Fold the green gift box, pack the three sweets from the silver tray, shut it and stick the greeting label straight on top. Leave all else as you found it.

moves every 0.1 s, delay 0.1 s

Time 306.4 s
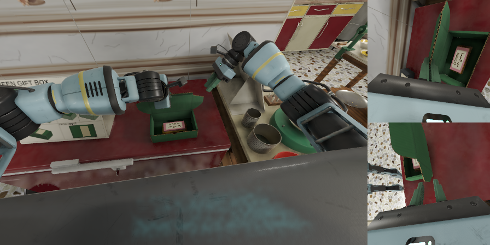C552 R527603376446583487484505599025e584568312 L485600359514567573510572431003e405556292 E492552

L500504500518500503500
L500504499517500502500
L500504500517500502500
L500504500517500503500
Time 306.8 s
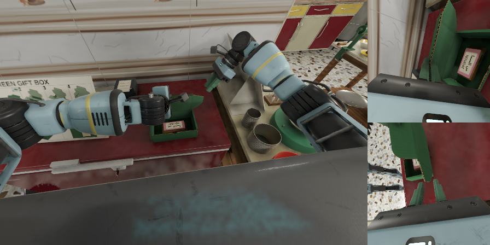C552 R527603376445583487484505599025e584568312 L485601358512547588507588452003e405563291 E492552

L500504500517500503500e503515498
L500504500517500502500e505515499
L500504500518500502500e506516498
L500504500517500502500
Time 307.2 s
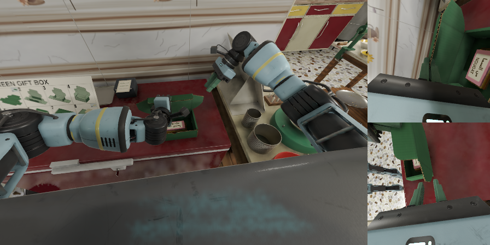C552 R527603376446583487484505599025e584568311 L485603358511523597504597476003e407569290 E492552

L500504500517500502500
L500504500517499503500
L501504500517499503500
L501503500517500502500
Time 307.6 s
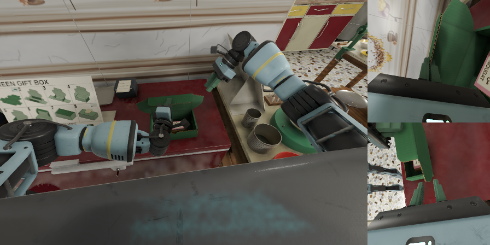C552 R527603376446583487484505599025e584568312 L485605358510499599500600501003e410577288 E492552

L501503500514500502500
L500502500509500501500
L500500500502500500500
L499498501495500499500e497492502
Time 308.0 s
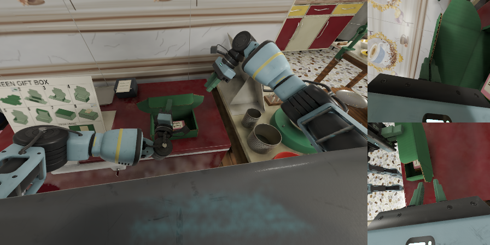C552 R527603376446583487484505599025e584568311 L486606358511486599498599514003e412580287 E492552

L499496502489500498500
L499496503485500498500
L499497503484500497500
L499496503484500497500
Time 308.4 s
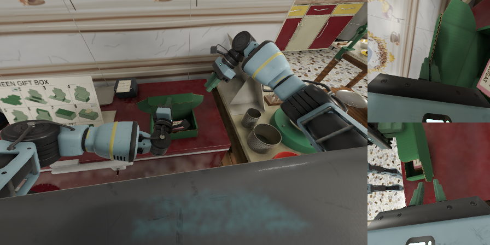C552 R527603376446583487484505599025e584568312 L485604359510507599501600493003e409575289 E492552

L499496503483500497500
L499496504483500497500e495481505
L499496504484500497500
L500497504484500498500
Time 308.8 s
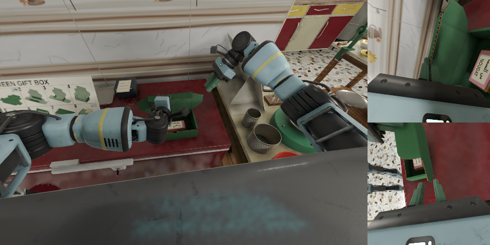C552 R527603376446583487484505599025e584568312 L485602360511532594505594468003e406567290 E492552

L499497504483500498500
L499498504483500497500
L499498505483500497500
L499498504484500498500
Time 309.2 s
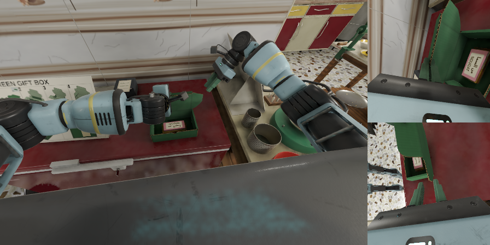C552 R527603376446583487484505599025e584568312 L485600363513555583509583444003e406559292 E492552

L499499503487500498500e501485503
L500500502491500498500
L500501501495500499500
hold
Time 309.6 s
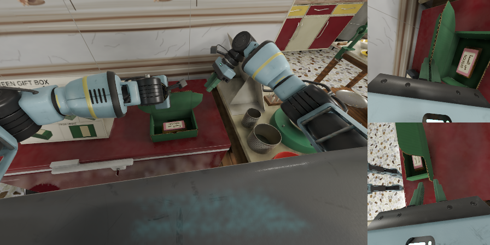C552 R527603376446583487484505599025e584568312 L484599363514565574510574433003e406555293 E492552

hold
L500500500500500500500
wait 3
L500500500500500500534
hold
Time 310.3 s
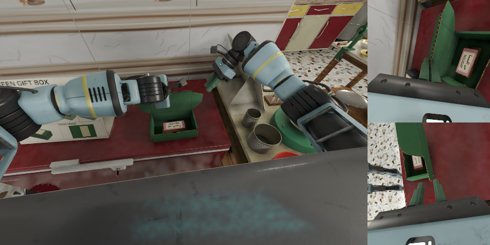C552 R527603376446583487484505599025e584568312 L484599363514565574510574433006e406555293 E492552

hold
hold
hold
L499498497
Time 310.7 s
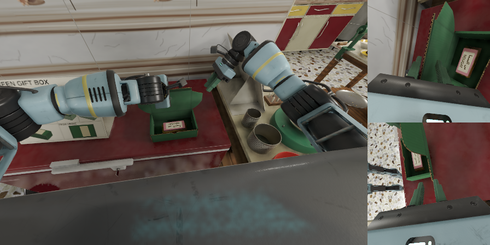C552 R527603376446583487484505599025e584568312 L484599363514565574510574433037e406555293 E492552

R500500501 L498494492
L496487486
R499500501 L495483481
L489483482497501499500
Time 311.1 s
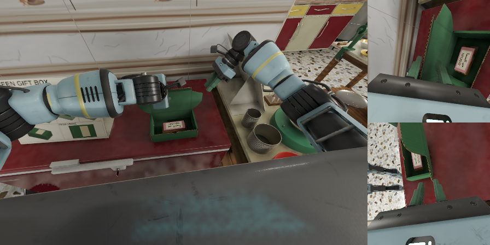C552 R527603376445583487484505599025e584568312 L483594358514565574510574433037e403553291 E492552

R500500502501501500500 L483486487493501496500
R500500502 L475491494489502494500
R499501501 L471495499486503493500
R499501501 L468496502485503492500
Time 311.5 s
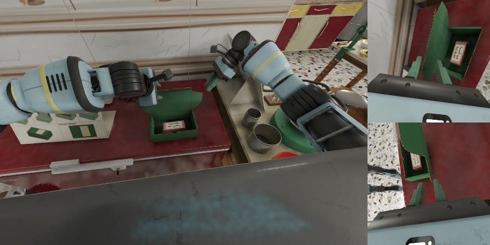C552 R527603377445583488485504599025e584568312 L473590354522574563513562423037e392549286 E492552

L468497502485502491488
R500500501501500500500 L469500504485502491500
R500500502 L470503506485503491500
R500501502 L471508509485503491500
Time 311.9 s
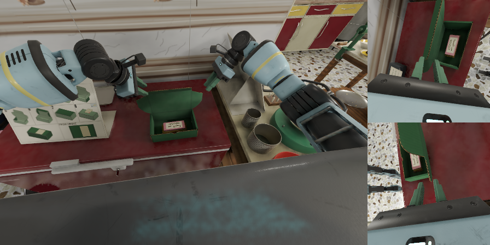C552 R527603378445583489485504599025e584568312 L459589356534583544517541410025e384549280 E492552

R500500502 L473513513485503491500
R500500502501500500500 L475517515485503492500
R500501502 L476520515485503492500
R500501501 L479520513486503492500
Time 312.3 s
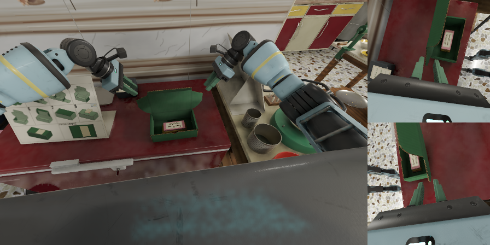C552 R527603378445583489485503599025e583568312 L448596362547585523517517403025e387554281 E492552

R499500501 L482519511487502493500
L487517508490502495500
L493514505493501496500
R500500500 L497510502496500498500
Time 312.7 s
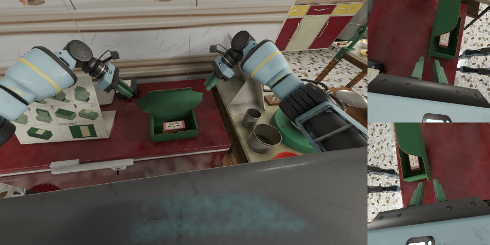C552 R527603379445583490485503599025e583568312 L442604366555583508515500401025e395558286 E492552

hold
L499500500
L499500500500500500500
hold
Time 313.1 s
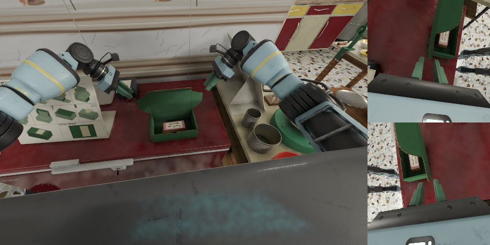C552 R526603379445583490485503599025e583567312 L441604366556583507515498401025e395558287 E492552

hold
Re504497500
Re507492500 Le499496500
Re508489501
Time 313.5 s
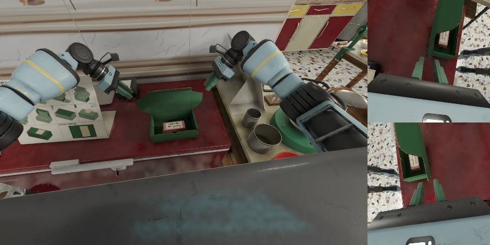C552 R526603378445583489485503599025e584566312 L442605365556583507515498401025e395558287 E492552

Re507487500
Re506487500
Re505487500
Re504487501
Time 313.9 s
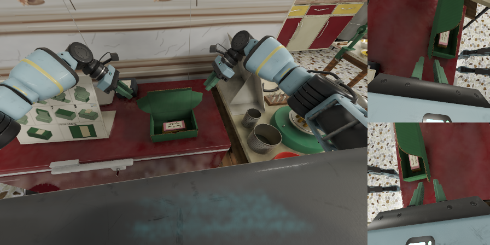C552 R526603378445583490485503599025e587560313 L442604366556583507515498401025e395557287 E492552

Re504486501
Re503486501
Re502487500
Re501489500
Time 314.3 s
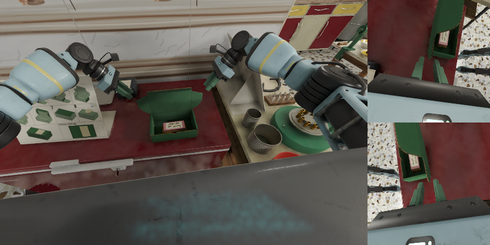C552 R526603378445583490485503599025e588554313 L442604366556583507515499401025e395557287 E492552

hold
hold
hold
hold
R497504499501500500500 L503502498501499500500
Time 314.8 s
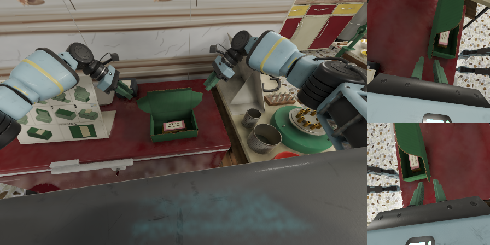C552 R527603378445583490485503599025e588553314 L442604366556583507515498401025e395557287 E492552

R495508498 L506505497501498500500
R493513496501500501500 L508510497501497501500
R490515495502499501500 L510513498501497501500
R489517497 L511515500
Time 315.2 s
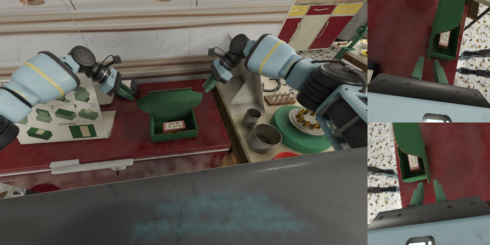C552 R524608377445583491485501599025e588556313 L444607365555583510518500402025e394559285 E492552

R489517498 L511515501
R491513499 L509512501
R495508499 L506507501
hold
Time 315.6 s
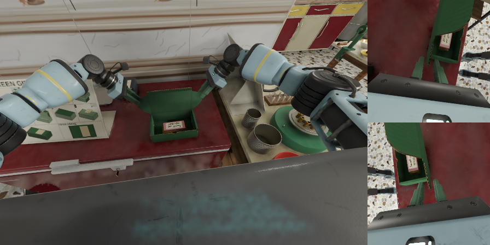C552 R520614376445583491484500599025e586559313 L449613365555583511519500402025e396562286 E492552

R499501500
hold
hold
R500500500500500500475 L500500500500500500476
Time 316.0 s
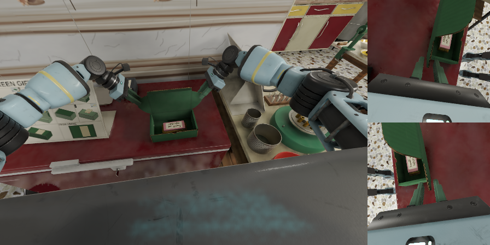C552 R519614376445583491484500599025e586559313 L449613365555583511519500402025e396562286 E492552

hold
hold
hold
R500500500500501500500 L500500499500499500500
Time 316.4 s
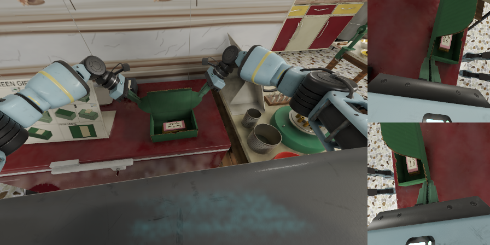C552 R519614376445583491484500599002e586559313 L449613365555583511519500402002e396562286 E492552

R500500499500503500500e505496499 L500500498500496500500
R501500498500507500500 L500500497500493500500
R501500496500511500500 L500501496500490500500
R501501495500514500500 L501501495500486500500
